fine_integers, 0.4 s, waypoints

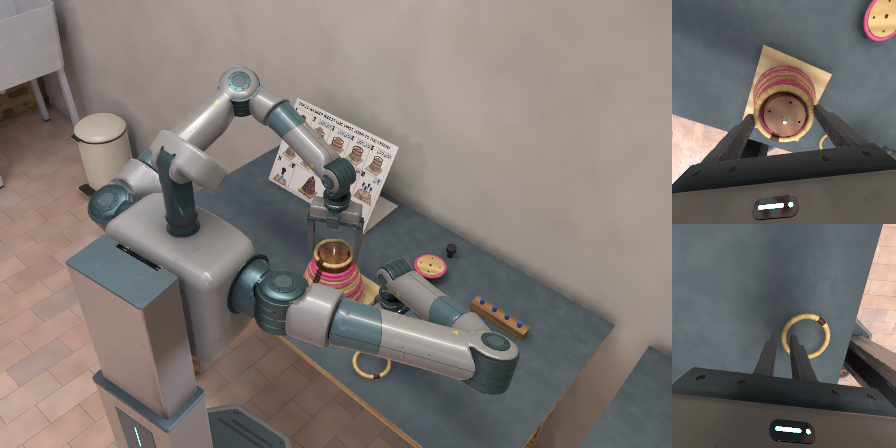R 357 -362 45, 0 0 -100, -97 24 0, 22. L 448 -132 180, -1 0 -100, 36 -93 0, 112. Base. Camera -625 -791 1410, 64 39 -67, 55 -83 4
35661,-36206,4494,-19406,24696,35,2176,44819,-13224,18015,-30883,-5674,90,11152,0,0,0

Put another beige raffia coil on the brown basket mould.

35507,-36159,4427,-19390,24703,58,2176,44652,-13334,16215,-30894,-5761,51,10162,-24,13,1
